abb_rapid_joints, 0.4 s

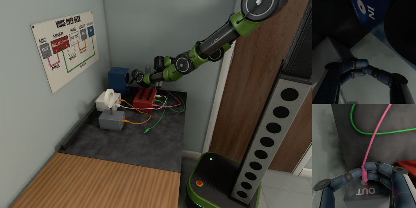R joints -24 33 46 -40 -83 -80, 625 -52 35, 2 1 -100, -36 93 0, 5, tips 0 -12 128, 12 8 131, -12 11 130. L joints -7 37 25 133 -35 69, 777 9 96, 48 -65 -59, 76 -3 65, 0, tips 0 4 128, 12 0 128, -12 -2 129. Torso joints 688. Base. Camera 14 1016 688, 43 -72 -54, -85 -52 2
T_ROB_R: MoveAbsJ [-24.3,33.1,46.3,-40.4,-83.0,-80.0], vmax, fine, tool0;
T_ROB_R: g_MoveTo 4.6;
T_ROB_R: Set_thumb [0.0,-12.2,128.2];
T_ROB_R: Set_index [11.5,7.9,130.6];
T_ROB_R: Set_middle [-11.5,11.3,129.7];
T_ROB_L: MoveAbsJ [-6.8,37.2,25.1,133.1,-34.6,69.1], vmax, fine, tool0;
T_ROB_L: g_MoveTo 0.0;
T_ROB_L: Set_thumb [0.0,3.9,128.5];
T_ROB_L: Set_index [11.5,0.2,128.5];
T_ROB_L: Set_middle [-11.5,-1.7,129.5];
Set_torso [688.4];
Set_base [0.0,0.0,0.0];

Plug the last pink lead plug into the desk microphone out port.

T_ROB_R: MoveAbsJ [-24.2,35.2,42.9,-40.5,-81.7,-79.2], vmax, fine, tool0;
T_ROB_R: g_MoveTo 0.0;
T_ROB_R: Set_thumb [0.0,0.0,120.8];
T_ROB_R: Set_index [11.5,-3.0,124.7];
T_ROB_R: Set_middle [-11.5,3.1,125.8];
T_ROB_L: MoveAbsJ [-6.7,41.0,15.2,138.9,-39.6,62.2], vmax, fine, tool0;
T_ROB_L: Set_thumb [0.0,0.5,125.7];
T_ROB_L: Set_index [11.5,-0.7,128.6];
T_ROB_L: Set_middle [-11.5,-0.2,128.3];
Set_torso [687.2];
